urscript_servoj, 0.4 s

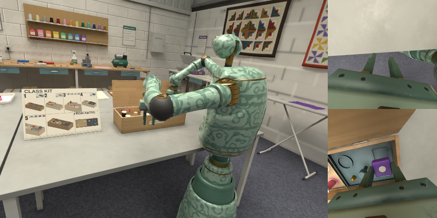R joints -44 125 23 109 121 -64 95, 427 -375 945, -2 0 -100, -66 -75 1, 47. L joints 83 51 -77 120 -137 118 -32, 413 210 992, 0 0 -100, -87 -49 0, 36. Torso joints 340. Base. Camera 112 1054 1368, 25 -92 -31, -95 -29 10
servoj([-0.7609, 2.1737, 0.4075, 1.8980, 2.1164, -1.1187, 1.6532]) # right
rq_move(147) # right
servoj([1.4478, 0.8832, -1.3458, 2.0919, -2.3854, 2.0639, -0.5655]) # left
rq_move(172) # left
set_torso([0.340])
set_base([0.000, 0.000, 0.0000])

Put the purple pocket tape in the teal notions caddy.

servoj([-0.8420, 2.1984, 0.4177, 1.8589, 2.0667, -1.0380, 1.6529]) # right
rq_move(169) # right
servoj([1.4470, 0.8835, -1.3452, 2.0912, -2.3846, 2.0631, -0.5659]) # left
set_base([0.000, 0.000, 0.0001])
